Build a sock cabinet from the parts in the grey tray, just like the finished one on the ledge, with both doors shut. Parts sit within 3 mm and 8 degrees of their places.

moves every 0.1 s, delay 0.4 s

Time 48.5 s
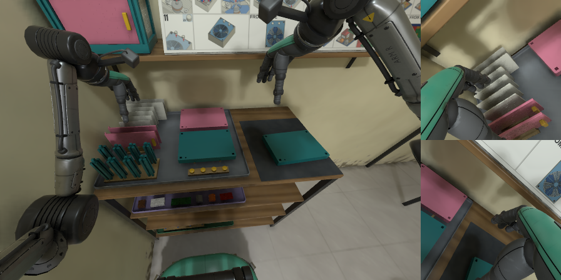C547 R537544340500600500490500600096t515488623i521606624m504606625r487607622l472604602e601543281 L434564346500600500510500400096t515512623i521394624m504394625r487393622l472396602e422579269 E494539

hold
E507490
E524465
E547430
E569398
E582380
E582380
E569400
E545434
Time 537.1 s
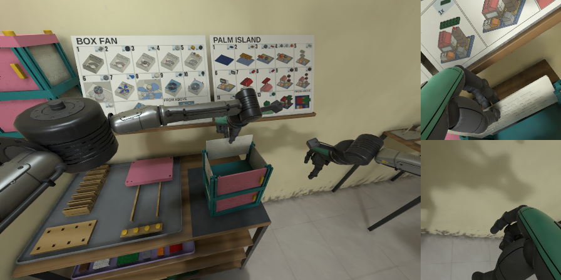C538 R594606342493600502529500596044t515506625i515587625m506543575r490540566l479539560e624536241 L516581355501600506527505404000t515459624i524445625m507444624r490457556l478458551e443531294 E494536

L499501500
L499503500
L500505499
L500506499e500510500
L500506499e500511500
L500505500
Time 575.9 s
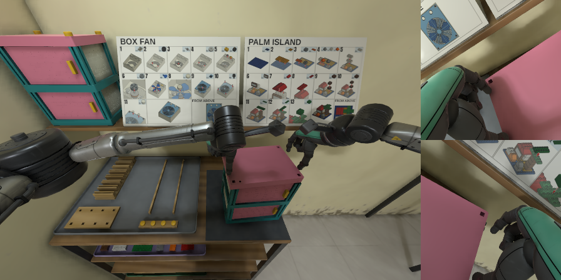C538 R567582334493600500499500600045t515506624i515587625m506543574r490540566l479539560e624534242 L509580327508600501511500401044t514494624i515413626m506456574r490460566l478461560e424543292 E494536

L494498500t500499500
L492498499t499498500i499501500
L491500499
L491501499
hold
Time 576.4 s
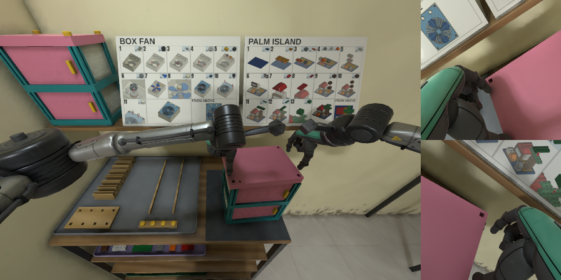C538 R567582334493600500499500600045t515506624i515587625m506543574r490540566l479539560e623534242 L509579326507600500511500401047t516496624i516412626m506456574r490460566l478461560e423543291 E494536

hold
hold
hold
R499500499500498500500 L500501499
R498501498500497500500 L501503498500499501500
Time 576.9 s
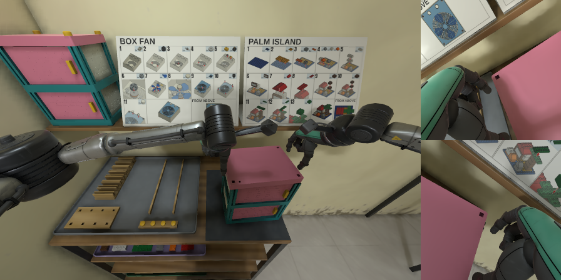C538 R567582334493600500499500600045t515506624i515587625m506543574r490540566l479539560e623534242 L505580326507600500511499401045t515494624i515413626m506456574r490460566l478461560e420544290 E494536

R498501497500497500500 L501505497
R498501497500497501500 L502505497
R499501498500496501500 L501504498
R499501498500496500500 L501504499
R499502498500497500500 L500504500
R498502498500498500500 L500505500
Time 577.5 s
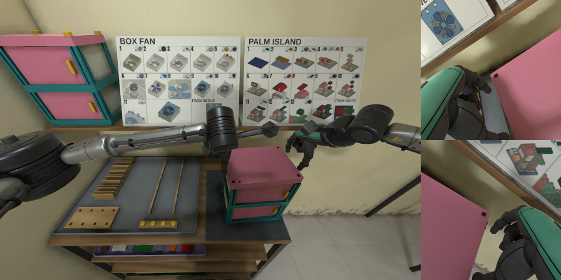C538 R567583333493600500495500600045t515506624i515587625m506543574r490540566l479539560e624534241 L506581325506600500512499401045t515494624i515413625m506456574r490460566l478461560e421544290 E494536

R498503499 L500505500
R498503499 L501504500
L500502500
L500501500
R500500500
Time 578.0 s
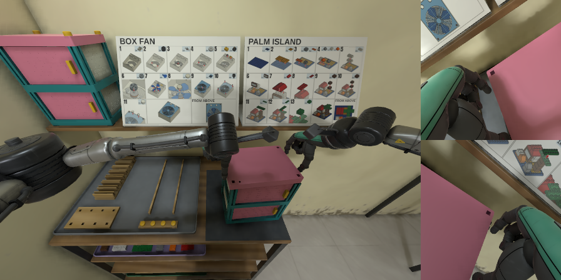C538 R566584332493600499490500599045t515506624i515587625m506543574r490540566l479539560e624534240 L506584325506600500512499401045t515494624i515413625m506456574r490460566l478461560e421546290 E494536

hold
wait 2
R498500500 L502500500
R495500499 L504500500
R493500499 L506500501
R493499499 L507499501
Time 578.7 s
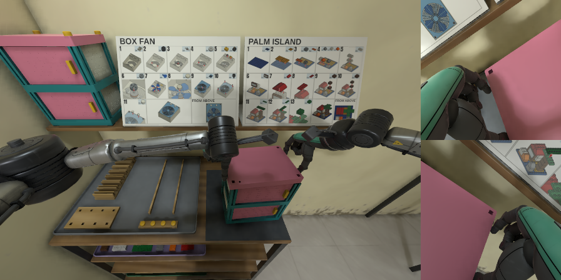C538 R566585332493600499490500600045t515506624i515587625m506543574r490540566l479539560e624534240 L506584325506600500512499401045t515494624i515413625m506456574r490460566l478461560e421546290 E494536

R492499499t502500501 L508499501501500500500
Rt504500501 L507499500t504499500
Li503500500
R493499498500500501500 L505499499500500499500
Rt507500501i504499501 L506499500t507499501
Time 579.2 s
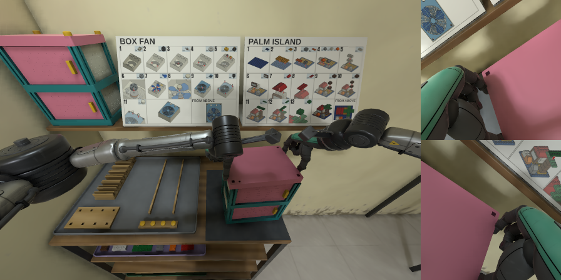C538 R564585332493600499491500600044t511506624i513588625m506543574r490540566l479539560e623534242 L508585326506600500512500401044t510494624i513413625m506456574r490460566l478461560e423546291 E494536

R492499499501500501500 L506499500500499499500i504501501
R492499499501500501500 L506498499t509500501
R492499499500501500500t510500500i505498500 L506498499i505501501
L506499499501500499500t510499501
R492499499501500501500t512501500i506498501 L507499500t512499501i506502501
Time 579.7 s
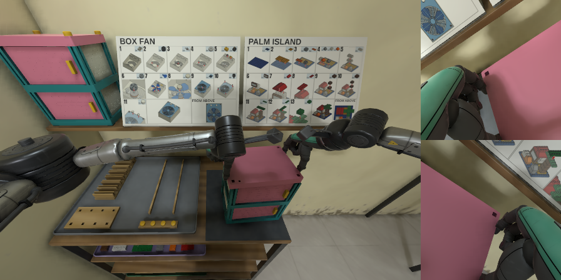C538 R564584332493600499493500600044t509506624i512588625m506543574r490540566l479539560e623534242 L508584326506600500514499401044t508493624i512412625m506456574r490460566l478461560e424546291 E494536

R492498498501500501500t513501500 L507498499500500499500t513499501
Rt514501500i506498501 L507497499t514500501i506502501
R491497498t515500500 L507497499t515500500
R491497499 L507496499t516500500i506503500
R491497498t515500501 L507496499
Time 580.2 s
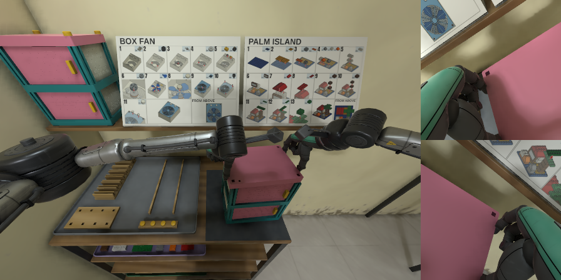C538 R564584332494600500496500600044t509507624i514588625m506543574r490540566l479539560e623534242 L508584326506600500516499401044t508493624i514412625m506456574r490460566l478461560e425546291 E494536

R491497498i505498500 L507496499
Lt515499501
Rt515501501i506497501 L507497498
R492499498
Ri505497501 L507498499i505503501
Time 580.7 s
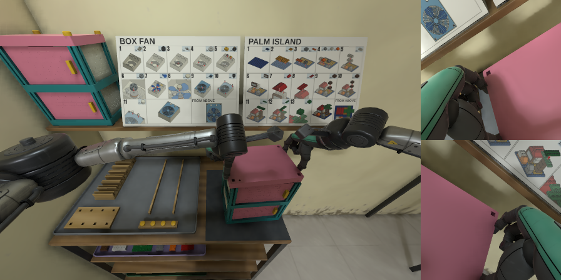C538 R564584332494600500496500600044t509507624i515588625m506543574r490540566l479539560e623534242 L508584326506600500516499401044t509493624i515412625m506456574r490460566l478461560e425546291 E494536

hold
L507498499
hold
hold
Rt514501500
R492499499i503496500 L508498500t515498500
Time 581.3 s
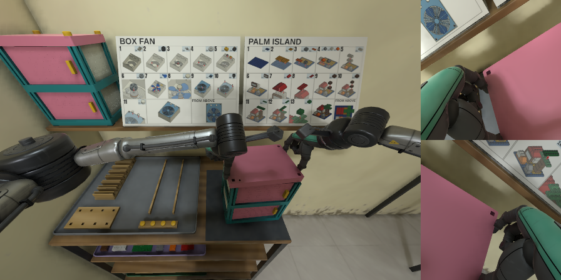C538 R564583332494600500496500600044t510507624i516588626m506543574r490540566l479539560e623534242 L508584326506600501516500401044t510493624i516412625m506456574r490460566l478461560e424546291 E494536

R493499499500499501500 Li504503500
R493499499 L509498501500502499500t514498500
R494499499500500501500
R494499499 L509497501i503503501
R494499499 L509497500
R494498499t513502500 L509498501500502499500i503504501
R494498499500500501500 L509498501
R494499499 Li503504500
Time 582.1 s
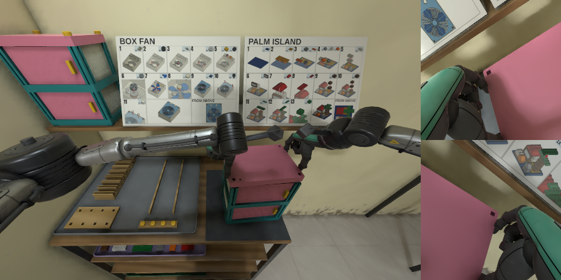C538 R565584332494600500497500600044t510506624i515587625m506543574r490540566l479539560e624534241 L509584327506600500515499401044t510493624i516412625m506456574r490460566l478461560e425546291 E494536

R494499499500500501500i503497501 L508497500
R494499499 L509498501500501499500t513498501
R494499499500500501500t512503501
R494499499 Lt513497501
Ri503497500 Li502503501
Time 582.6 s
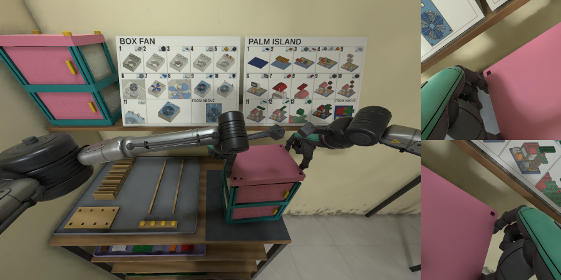C538 R566583332494600499498500600044t510507624i515587625m506543574r490540566l479539560e624534241 L510583327505600500514499401044t510494624i516413625m506456574r490460566l478461560e426546291 E494536

L507497499
Lt512497500
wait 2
L506498499500501499500
Rt511503501 Li503503500
Lt512497501
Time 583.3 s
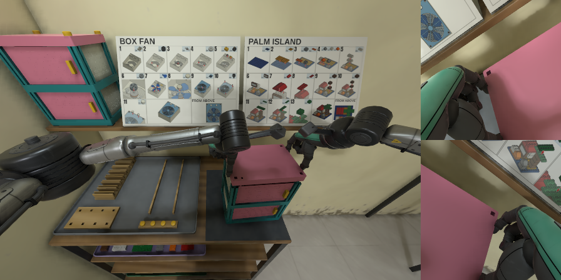C538 R567584332494600499498501600043t510507624i515588625m506543574r490540566l479539560e624534241 L510583328505600500513499401044t510493624i515413626m506456574r490460566l478461560e426545292 E494536

R492499498 Lt512496501
Rt511503500 L507499499
R492500498i503496501 L507500499501501499500
Rt511502500 L507500499t512497500
R492501499 L506500499t511497500i503504500
R492501499 L506500499
R492501499i504495500 L507500499
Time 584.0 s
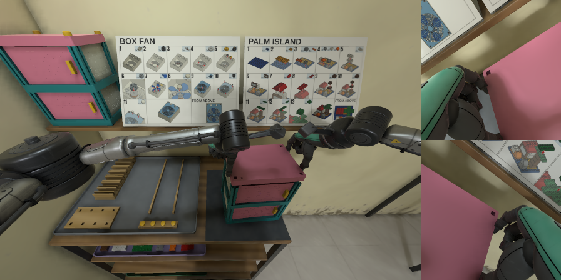C538 R567584332494600499498501600043t510508624i515588625m506543574r490540566l479539560e624534241 L510584328505600500513499401043t510493624i515412625m506456574r490460566l478461560e426546291 E494536

Rt511502500 L507500499t511496501
R492501498
R492501498i504495501 L506500499t511496501
R492501498t510503501 L507500499
R492500499 L507500499t511496500i504504501
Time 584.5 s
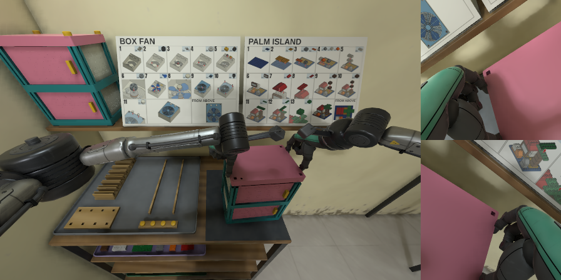C538 R567585332494600499499501600043t510507624i515588625m506543574r490540566l479539560e624534241 L510585328505600500513499401043t509493624i515413625m506456574r490460566l478461560e426546291 E494536

R492501499 L507500499
L506500499t511496500
R492501498 L506500498t510496501
Rt509503501
L507498499
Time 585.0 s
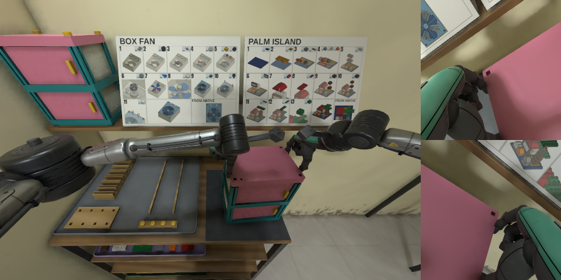C538 R567585332494600500499500600043t510508624i515588625m506543574r490540566l479539560e624534241 L511586328505600500513499401043t509492624i515412625m506456574r490460566l478461560e426547291 E494536

R492499499t509503500
Lt510496501
Ri504494500
hold
Ri505494501 Lt509496500
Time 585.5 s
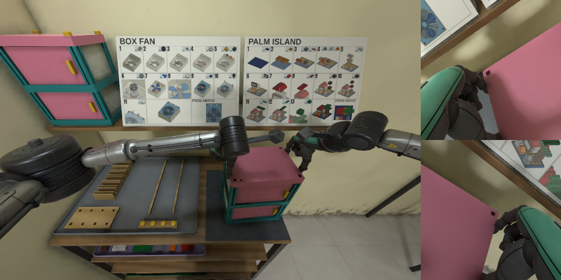C538 R567586332494600499499500600043t509508624i515588625m506543574r490540566l479539560e624534241 L511586328505600500513499401043t509492624i515412625m506456574r490460566l478461560e426547291 E494536

Rt509503501 Li504505501
hold
R492500498t508504501 L507499498i505505501
R492501498 L507499498500501499500t509496501
R492501499 L507500498
R492501499i505494500 L507500499i505506501
R492501498 L507500499
R492502498t508504500 L507500498
L507501498t508495501
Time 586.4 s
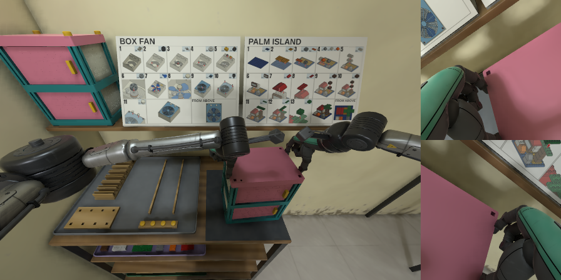C538 R567587332494600499499501600043t509508624i515587626m506543574r490540566l479539560e624534241 L511587328505600500514499401042t508492624i515412626m506456574r490460566l478461560e427547291 E494536

R491501499 Li505506500
R491502499 L507501499
R492502499t508504501i505494501
L507501499
hold
Lt508496500
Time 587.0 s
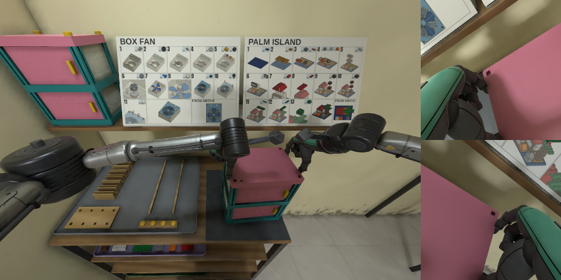C538 R567587333494600500499500600042t509508623i515588625m506543574r490540566l478539560e624534242 L511587328505600500514499401042t508492624i515413625m506456574r490460566l478461560e427547292 E494536

Li505506501
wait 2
Rt510500501i506497501 L506501499t511499501i506504501
R493501499500497501500 L505500499500503499500t510500501i505503501
R495501499500496501500t510499501i506498501 L504500499500504499500t510501501i505502501
R496501499500495501500 L503500499500504499500
R498501499t508499501 L501500498499504499500t508501501i505501501
R499501500500496500500i505499501 L499500498499504499500
R502501500499497500500t503498500i501501500 L497500499t504502500i502499500
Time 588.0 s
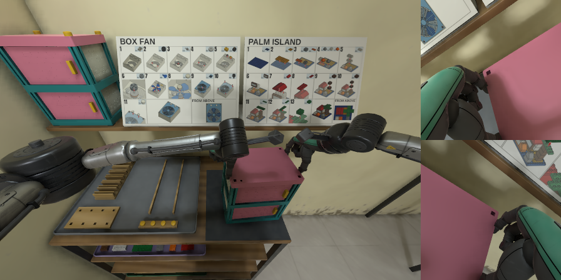C538 R567587333493600500498500600043t510507624i516588626m506543574r490540566l478539560e624534241 L510587328506600501512500401043t510493624i515412626m506456574r490460566l478461560e426547291 E494536

R504501500t501497500i500502500 L495500500t502503500
R506500501t499497500i498503500 L494499500t499503500i500498500
R507497501i497502500 L493497500i497498499
R506493500i497501499 L493493499i496498499
R505490500 L494491500t499501500
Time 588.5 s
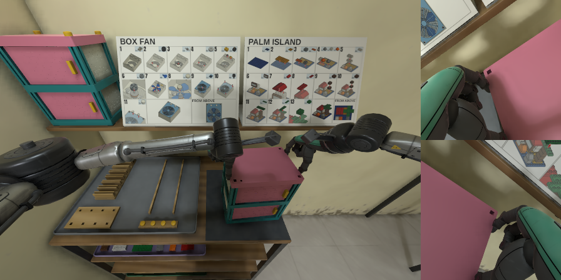C538 R568587332493600499494500600046t517505625i519588626m506543574r490540566l479539560e624534239 L509587327507600500508499400045t517494624i519412626m506456574r491460566l478461560e423548291 E494536

R503493500t499500500 L496493500
hold
hold
hold
R500499500
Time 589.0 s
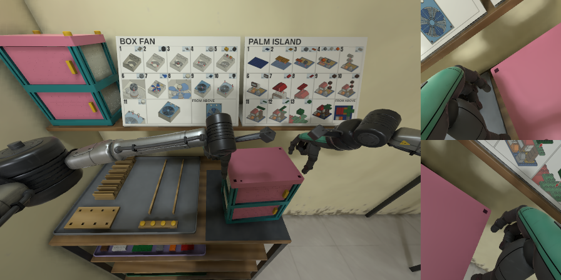C538 R571584333493600499493500600049t515503625i515590625m506543574r490540566l479539560e624533238 L506584327507600500508499400049t515497624i515409625m506456574r491460566l478461560e420547290 E494536

R501499500
R503499500 L495499499501501501500
R507500499 L488500498501502501500
R513500498 L477501497501504502500
R519500497 L468503496502506502500
R525501496500501500500 L463506494503509504500e461497482
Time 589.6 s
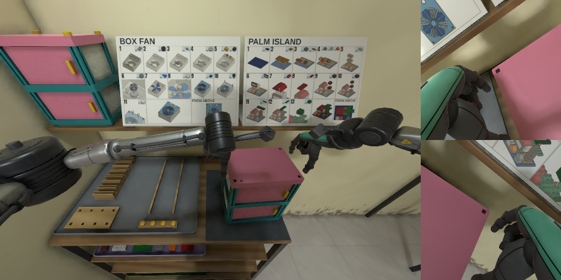C538 R572584333493600499493500600049t515503625i515590625m506543574r490540566l479539560e624533238 L505584327506600500507499400049t515497624i515409625m506456574r491460566l478461560e420547290 E494536

R529503494500502500500 L463511492504512505500t500498500i500504500e461497479
R530505491500503500500 L467514491504514507500t500492500i500510500e463498477
R529509488500505500500e499500477 L470518490504516507500t500488500i500513500e467501476
R529510488500506500500e498500478 L472518491505517507500t500489500i500513500
R528513486500507500500e497501479 L472520491505517508500t500490500i500512500
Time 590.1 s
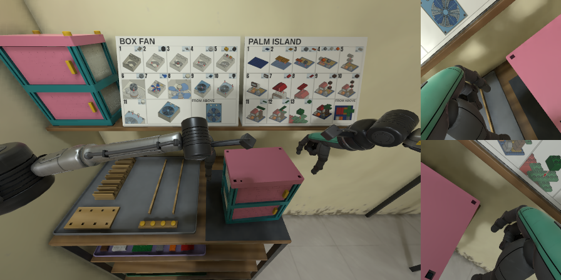C538 R580585331493600499494500600049t515503625i515590625m506543574r490540566l479539560e624533230 L492586325502600503497503400049t515497624i515409625m506456574r491460566l478461560e403546282 E494536

R527512486500507500500 L473518491505517508500t500491500i500510500
R527511485500507500500 L473518490505517507500t500491500i500504500
R527513485500507500500 L472520489505516507500t500501500
R527513485500507500500 L472519490506516507500t500497499i500506499m500500499r500500499l501500499
R527513485500507499500 L472519490506517507500t500498500i500502500m500500501r499500500l501500500e478494464
